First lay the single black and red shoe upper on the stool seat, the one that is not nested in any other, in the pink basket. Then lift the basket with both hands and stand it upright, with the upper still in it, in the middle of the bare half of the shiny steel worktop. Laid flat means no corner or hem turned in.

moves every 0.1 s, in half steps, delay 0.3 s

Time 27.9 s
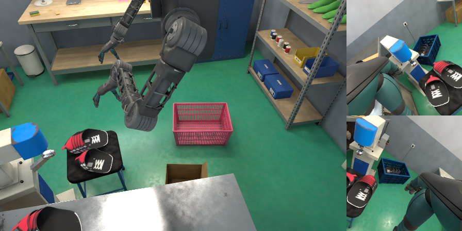C545 R389714600501600500401500484096t515488623i521606624m504606625r487607622e467598629 L406709491500600500599500517096t515512623i521394624m504394625r487393622e462657409

hold
B500505505
B500518519
B500534535
B501545546
B503547547
B504539540
B503525526
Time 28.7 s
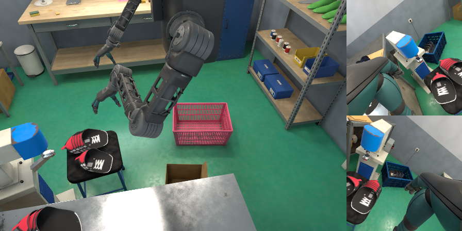C545 R384714582501600500403500477096t515488623i521606624m504606625r487607622e461598620 L408709475500600500597500524096t515512623i521394624m504394625r487393622e468657400

hold
hold
hold
hold
hold
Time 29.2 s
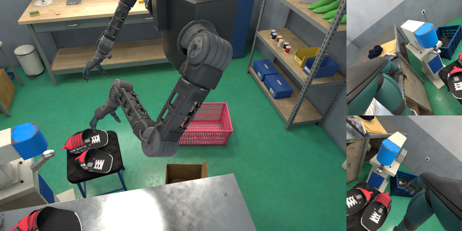C545 R376714554501600500406501467096t515488623i521606624m504606625r487607622e448598596 L412709450500600500594500534096t515512623i521394624m504394625r487393622e481657379

hold
hold
R500502500 L500502500
R500508500e500508500 L500508500e500508500
R500516500e497514499 L500516500e500516500
R500522500e497520499 L500522500e500524500
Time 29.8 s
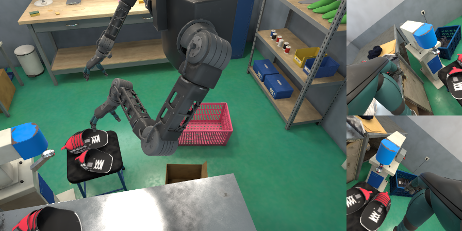C545 R376714556501600500406500467096t515488623i521606624m504606625r487607622e448598597 L411709451500600500594500533096t515512623i521394624m504394625r487393622e480657380

R497526499e500526500 L500526500e500528500
R500534500e500534500 L500532500e500534500
R499540498e503542501 L500540500e500538500
R500546500e508552502 L500546500e500542500
R500550500e510560501 L500550500e503544501
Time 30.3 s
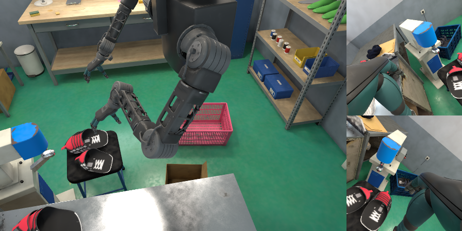C545 R376719556501600500406501467096t515488623i521606624m504606625r487607622e448603597 L411713451500600500594500533096t515512623i521394624m504394625r487393622e480662380

R500548500e507554500 L500548500e503544501
R499544498e503546501 L500544500e500542500
R500544500e500546500 L500544500e500542500
R500542500e500544500 L500542500e500542500
R500542500e500542500 L502542499e500542500
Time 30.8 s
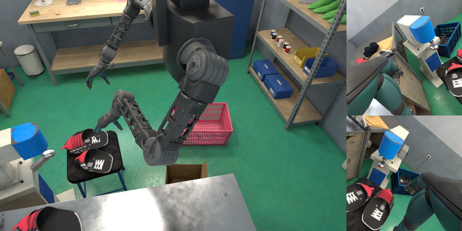C545 R376731555501600500406501467096t515488623i521606624m504606625r487607622e450616598 L411726451500600500594500533096t515512623i521394624m504394625r487393622e481673380

R500542500e500542500 L500542500e500542500
R500540500e498538501 L500540500e500542500
R500542500e500540500 L500540500e500542500
R499542498e502546499 L500542500e500542500
R500542500e500544500 L500542500e500542500
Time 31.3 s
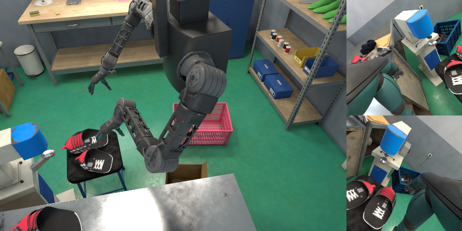C545 R376743555501600500406500467096t515488623i521606624m504606625r487607622e450628598 L411737451500600500594500533096t515512623i521394624m504394625r487393622e481684380

R501542502e497538499 L500540500e500542500
R498542501e500544500 L500542500e500542500
R499542498e500544500 L500542500e500542500
R502542499e500540500 L500542500e500542500
R500538500e498538501 L500540500e500542500
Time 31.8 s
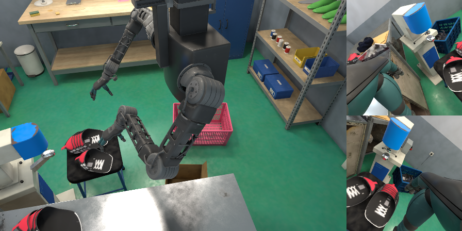C545 R377754556501600500406501467096t515488623i521606624m504606625r487607622e450639598 L411748451500600500594500533096t515512623i521394624m504394625r487393622e481695380

R500542500e500544500 L500544500e500542500
R500544500e500544500 L500544500e500542500
R500542500e500542500 L500540500e500542500
R500540500e498538501 L500538500e500542500
R500542500e500544500 L500542500e500542500
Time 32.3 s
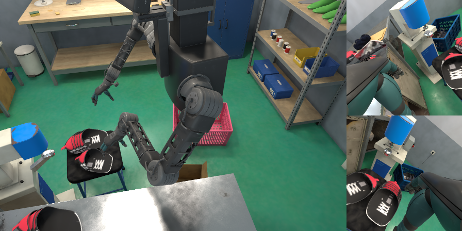C545 R376765555501600500406501467096t515488623i521606624m504606625r487607622e450651598 L411760451500600500594500533096t515512623i521394624m504394625r487393622e481707380

R500542500e500542500 L500544500e500542500
R500544500e502544499 L500544500e500542500
R500540500e500542500 L500540500e500542500
R500542500e500542500 L500542500e500542500
R500544500e500544500 L500544500e500542500
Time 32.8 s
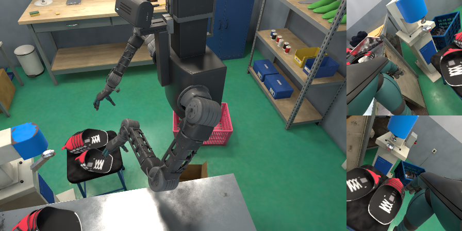C545 R376777555501600500406500467096t515488623i521606624m504606625r487607622e450662598 L411771451500600500594500533096t515512623i521394624m504394625r487393622e481718380

R497540499e497540499 L500540500e500542500
R500542500e500542500 L500542500e500542500
R500542500e500542500 L500542500e500542500
R500542500e500540500 L500540500e500542500
R500540500e500540500 L500540500e500542500
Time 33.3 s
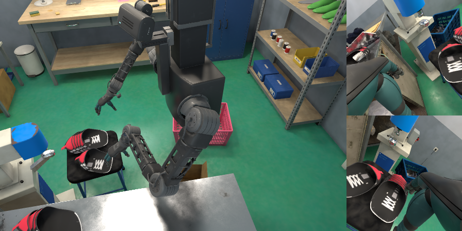C545 R376788555501600500406501467096t515488623i521606624m504606625r487607622e450673598 L411782451500600500594500533096t515512623i521394624m504394625r487393622e481729380

R500540500e500540500 L500542500e500542500
R502542499e500542500 L500542500e500542500
R500542500e500542500 L500542500e500542500
R500542500e500544500 L500542500e500542500
R498542501e500542500 L500542500e500542500
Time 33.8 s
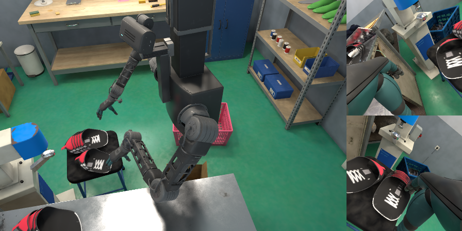C545 R376799555501600500406501467096t515488623i521606624m504606625r487607622e450684598 L411794451500600500594500533096t515512623i521394624m504394625r487393622e481741380

R500538500e496534500 L500538500e497540499
R500530500e489522497 L500530500e496540498
R500524500e489514497 L500524500e497532499
R500518500e495514499 L500518500e500522500
R498508501e500510500 L500510500e500510500
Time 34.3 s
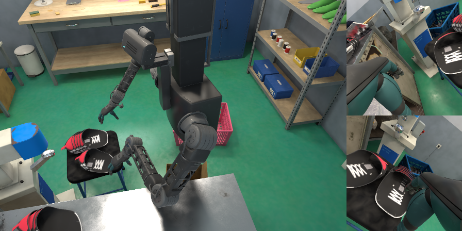C545 R376810555501600500406500467096t515488623i521606624m504606625r487607622e449695598 L411805451500600500594500533096t515512623i521394624m504394625r487393622e481752380

R503506501e500506500
hold
hold
R498500497t500501500i500499500m500499500r500499500
R493496481499504503500t500511501i500488501m500488500r500488500
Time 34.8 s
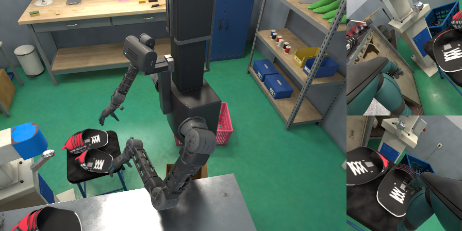C545 R376814555501600500406501467096t515488623i521606624m504606625r487607622e448698597 L411808451500600500594500533096t515512623i521394624m504394625r487393622e480757380

R487490459500510507500i500487501 L500502500
R479482433499514510500t500515501i500487500m500488500r500489500
R473480419498516513500t500503500i500499500m500499500r500494500
R469480412497518515500t500514501i500494501m500496500r500493500
R468484410497520515500t500504500i500496500m500495500r500496500e524608465
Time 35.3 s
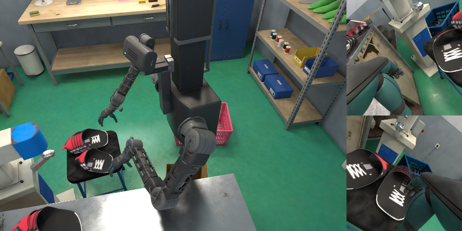C545 R375813551498600500405498470084t515497624i521595625m504597625r488597622e450702598 L411809451500600500594500533096t515512623i521394624m504394625r487393622e480757380

R468490407499520514500i500496500m500495500r500497500
R466496406500518516500t500500499i500501500m500499500
R468506407499518517500t501518499i500491500m500495500
R469514409497520515500t499500500i500501500m500499500r500499500
R470522411497520515500t500495500i500501500m500498500
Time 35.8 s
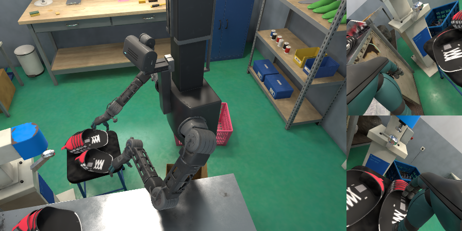C545 R366808528486599500402486487065t515508625i521587626m504589625r488589622e457728590 L411809451500600500594500533096t515512623i521394624m504394625r487393622e480757380

R469526412497518515500e494578399
R474524425499516514500e489558411
R479520441500512512500t500499500e491540426
R486516460500508507500
R491510473500506504500
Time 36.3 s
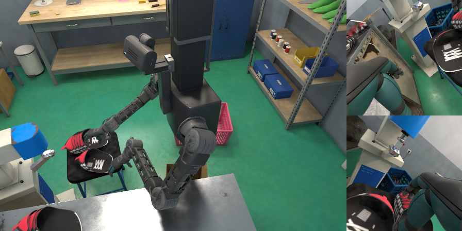C545 R357812504472596502404472504064t515508625i521587626m504587625r488587622e457755566 L411809451500600500594500533096t515512623i521394624m504394625r487393622e480757380

R495506487499504503500
R497502495
hold
hold
hold
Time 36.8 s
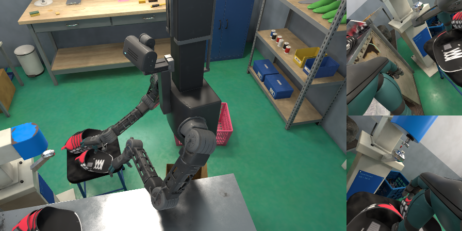C545 R352816493466594504407466512065t515507624i521587626m504587625r488587622e455762552 L411809451500600500594500533096t515512623i521394624m504394625r487393622e480757380

hold
R501500502
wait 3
R493520500501500509500t500505500i500497500m500495500r500495500
R487540501502500520500
R483554499504500526500m500495500r500495500
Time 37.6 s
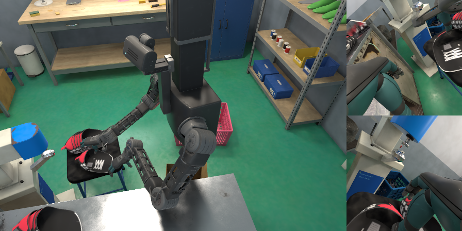C545 R352816493466594504407466512065t515507624i521587626m504587625r488587622e455762552 L411809451500600500594500533096t515512623i521394624m504394625r487393622e480757380

R478560499504500526500t500504500i500497500m500495500r500495500
R468558500503498521500t500504500i500496500m500495500r500495500
R460550503503498517500t500504500m500495500r500495500
R456538505502500511500t500504500i500496500m500495500r500495500
R463530504500500507500t500504500i500495500m500495500r500495500
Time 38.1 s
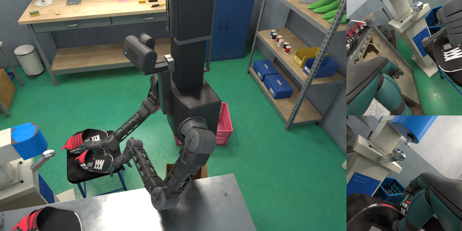C545 R348826493451587506414451511055t515512625i521584626m504581625r488581622e457765545 L412809451500600500594500533096t515512623i521394624m504394625r487393622e480757380

R469522502t500504500i500494500m500495500r500495500
R479514503t500504500i500494500m500495500r500495500
R488506503t500504500i500493500m500495500r500495500
Rt500504500i500493500m500495500r500495500
Rt500505500i500493500m500495500r500495500
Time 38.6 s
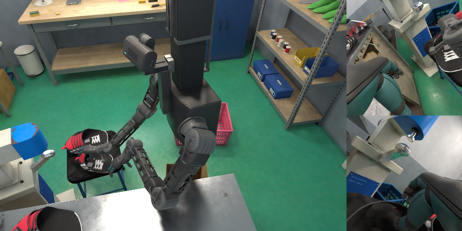C545 R338836494443582507419443509041t515518625i521577626m504572625r488573622e448764535 L411809451500600500594500533096t515512623i521394624m504394625r487393622e480757380

Rt500505500i500493500m500495500r500495500
Rt499505500i500493500m500495500r500495500
R500500500t499505500i500493500m500495500r500495500
Rt500505500i500493500m500495500r500495500
Rt500505500i500493500m500494500r500495500
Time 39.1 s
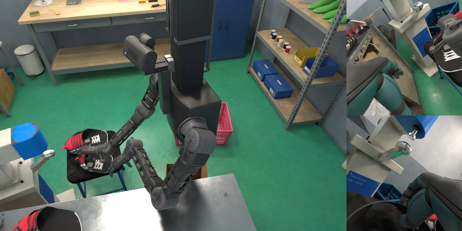C545 R336837494443582507418443509026t516525625i521566626m504565626r488565622e447764534 L411809451500600500594500533096t515512623i521394624m504394625r487393622e480757380

Rt500506500i500492499m500494500r500494500
Rt500505500i500492499m500494500r500494500
Rt500506500i500493499m500494500r500494500
Rt500506500i500494499m500494500r500494500
Rt500506499m500494499r500494500
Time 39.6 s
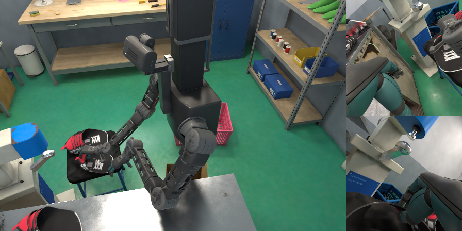C545 R336837494443582507419443510008t515532625i521555626m504556626r488557622e447764534 L411809451500600500594500533096t515512623i521394624m504394625r487393622e480757380

Rt500508499m500494499
Rt501513496i499493497m500495497r500497499
R500498500t503529487i498483492m501490494
R500486500t506543476i497474486m502485491
R501468502t507545473i497472485m502484491
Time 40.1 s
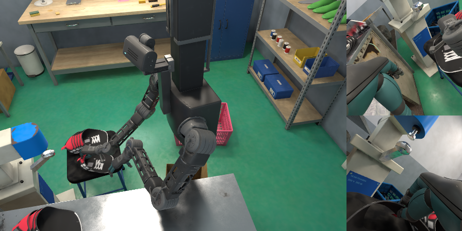C545 R336837494443582507419443510000t515535625i521551626m504551627r488548622e447764534 L411809451500600500594500533096t515512623i521394624m504394625r487393622e480757380

R503436501e515498537
R506412503e521496551
R521404504e529496557
R539410507e536494560
R562422510501500497500e542492563
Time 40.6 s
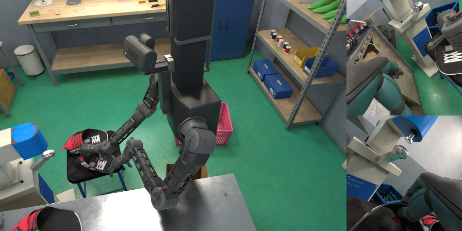C545 R337830494443582507419443510000t515538625i521549625m503550626r488547621e449764538 L411809451500600500594500533096t515512623i521394624m504394625r487393622e480757380

R574432515500500496500e548488562
R582440517e552484560
R582446517501500497500e550482557
R574454515500500496500e542482547
R563460512e535482540
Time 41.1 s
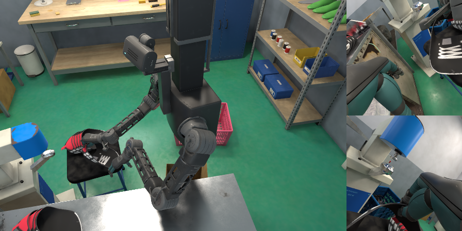C545 R349807497445583507417444509000t515538625i521549625m503550626r488547621e459762555 L411809451500600500594500533096t515512623i521394624m504394625r487393622e480757380

R550468510499502498500
R537476508
R519488505
hold
hold
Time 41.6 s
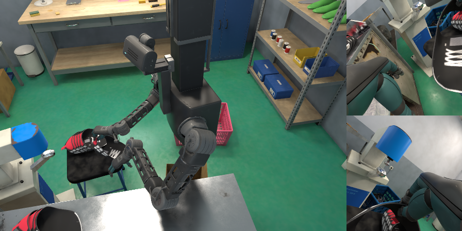C545 R367795500447584506416446510000t515538625i521549625m503550626r488547621e470757567 L411809451500600500594500533096t515512623i521394624m504394625r487393622e480757380

R499500498
hold
hold
B500499499
B500498496
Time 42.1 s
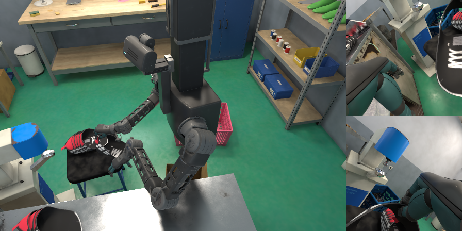C545 R370793501447584507416446510000t515538625i521549625m503550626r488547621e472757568 L411809451500600500594500533096t515512623i521394624m504394625r487393622e480757380

B500496490
B499494484
B498491478
B498489473
B498486467
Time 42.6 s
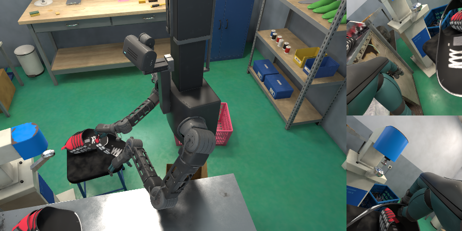C545 R370793503447584507416446511000t515538625i521549625m503550626r488547621e473757569 L411809453500600500595500532096t515512623i521394624m504394625r487393622e479757381

B499484462
B499481456
B498477451
B499474447
B501471442
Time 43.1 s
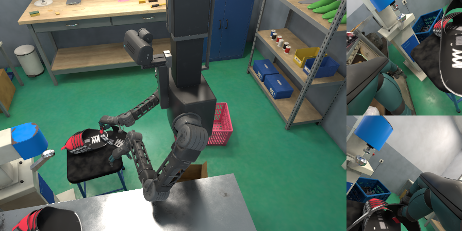C545 R374793524448584513418447520000t515538625i521549625m503550626r488547621e483757579 L409809470500600500598500522096t515512623i521394624m504394625r487393622e469757391

B502468438
B504464434
B506461430
B508458426
B511456424
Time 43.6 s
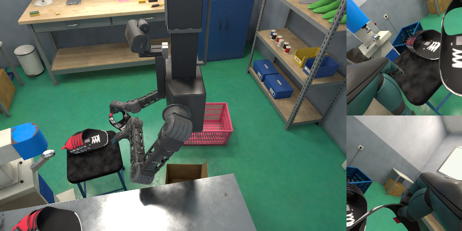C545 R384793564452584523424446537000t515539624i521549625m503550626r488547621e503757595 L408809504500600500600500501096t515512623i521394624m504394625r487393622e450757415

B515454421
B519452419
B522451417
B526452415
B530453414
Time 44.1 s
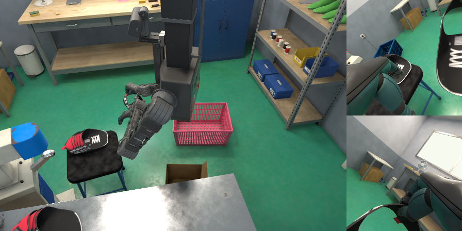C545 R407793617460585535437447556000t515539624i521549625m503550626r488547621e529757615 L412809553500600500597500474096t515512623i521394624m504394625r487393622e429757455

B533453414
B536454413
B540457413
B542461414
B543465415
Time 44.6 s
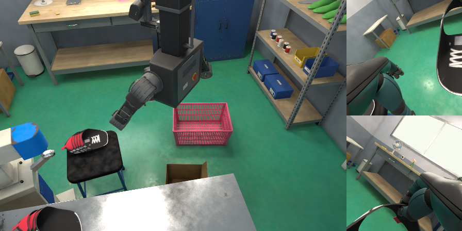C545 R439793671473585546457447573000t515539624i521549625m503550626r488547621e555757630 L425809608500600500583500445096t515512623i521394624m504394625r487393622e410757510

B544468416
B544472417
B544476419
B543480422
B542483425
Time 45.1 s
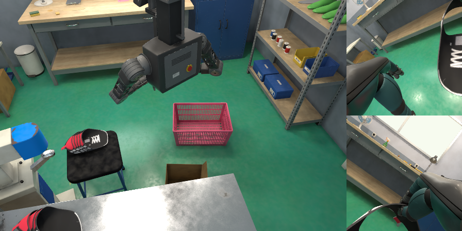C545 R479793712489585552483447583000t515539624i521549625m503549626r488547621e575757637 L445809657500600500562500421096t515512623i521394624m504394625r487393622e400757569

B539487428
B537490431
B534493435
B531495439
B528497444
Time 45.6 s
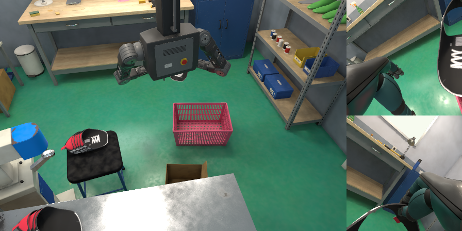C545 R516793735505584553507446584000t515539624i521549625m503549626r488547621e586757635 L467809691500600500537500407096t515512623i521394624m504394625r487393622e399757620

B525498449
B522499453
B518500458
B515501464
B513501469
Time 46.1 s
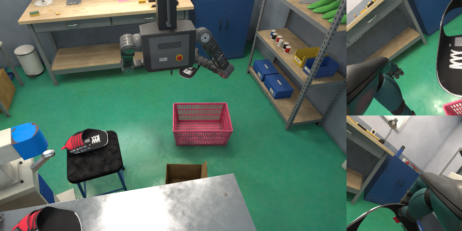C545 R543793741516584551526446581000t515539624i521549625m503549626r488547621e590757628 L486809709500600500515500401096t515512623i521394624m504394625r487393622e404757655

R499500498 B511501475
B508501480
B505501486
B503501492
hold
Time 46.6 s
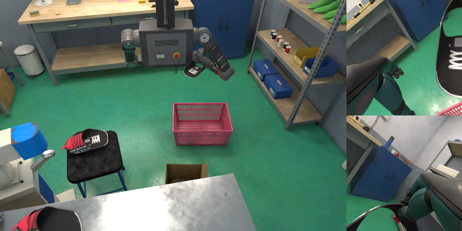C545 R558793740523584548536446576000t515539624i521549625m503549626r488547621e590757622 L498809716500600500502500400096t515512623i521394624m504394625r487393622e409757673

hold
hold
R500500500498500501500
hold
hold
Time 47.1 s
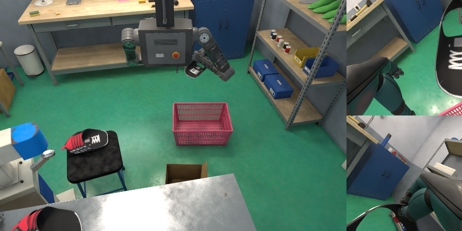C545 R561793739524584548538446575000t515539624i521549625m503549626r488547621e589757620 L500809717500600500499500400096t515512623i521394624m504394625r487393622e410757676

hold
hold
hold
R500506500 L500506500
R500514500e500514500 L500514500e500514500
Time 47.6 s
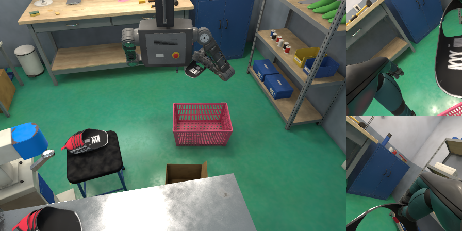C545 R561793739524585547538447576000t515539624i521549625m503549626r488547621e589757621 L500809717500600500499500400096t515512623i521394624m504394625r487393622e410757676

R500522500e500524500 L500522500e500524500
R500528500e500532500 L500528500e500532500
R500534500e500536500 L500536500e500536500
R500544500e500542500 L500544500e500542500
R500552500e497544499 L500550500e499544498
R500552500e497544499 L500552500e501544497
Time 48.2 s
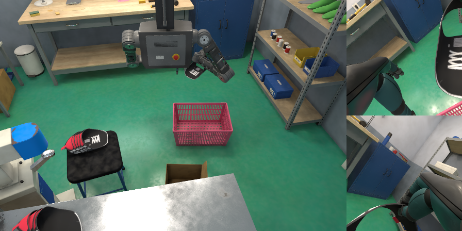C545 R561798739524585547538447576000t515539624i521549625m503549626r488547621e589761620 L500813717500600500499500400096t515512623i521394624m504394625r487393622e410761676

R499544498e500542500 L500546500e500542500
R500540500e500542500 L500540500e500542500
R500540500e500542500 L500538500e500542500
R500542500e500542500 L500542500e500542500
R500542500e500542500 L500542500e500542500
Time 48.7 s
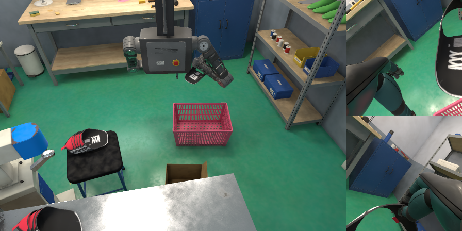C545 R561810739524585547538447576000t515539624i521549625m503549626r488547621e589772620 L500826717500600500500500400096t515512623i521394624m504394625r487393622e410773676

R500540500e500542500 L500540500e500542500
R500540500e500542500 L500542500e500542500
R500540500e500542500 L500542500e500542500
R500544500e500542500 L500542500e500542500
R500542500e500542500 L500540500e500542500
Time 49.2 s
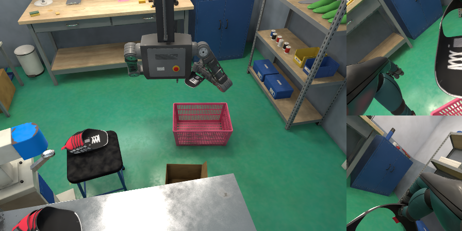C545 R561822739524585547538447576000t515539624i521549625m503549626r488547621e589784620 L500837717500600500499500400096t515512623i521394624m504394625r487393622e410784676

R500542500e500542500 L500544500e500542500
R500540500e500542500 L500542500e500542500
R500540500e500542500 L500540500e500542500
R500542500e500542500 L500540500e500542500
R500544500e500542500 L500544500e500542500
